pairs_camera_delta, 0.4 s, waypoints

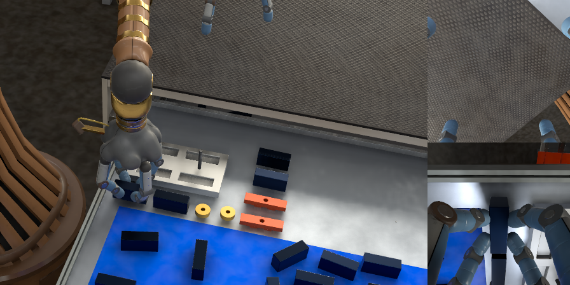R -177 94 1517, -8 73 68, 83 -33 46, 31, tips 0 -26 178, 24 2 177, 2 24 177, -25 -2 177. L 20 -321 1640, -9 73 68, -33 62 -71, 195, tips 0 110 179, 110 0 179, 0 -110 179, -110 0 179. Camera 1147, 8 -73 -68

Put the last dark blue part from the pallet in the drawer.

R: position x=-1 y=+2 z=+2 grip=-15 thumb thumb_x=+1 thumb_y=+15 thumb_z=-8 index index_x=-16 index_y=-14 index_z=-9 middle middle_x=-13 middle_y=-17 middle_z=-10 ring ring_x=+16 ring_y=+13 ring_z=-9 | L: position x=+0 y=+0 z=+0 rotation rx=+0.1 ry=+0.0 rz=-0.1
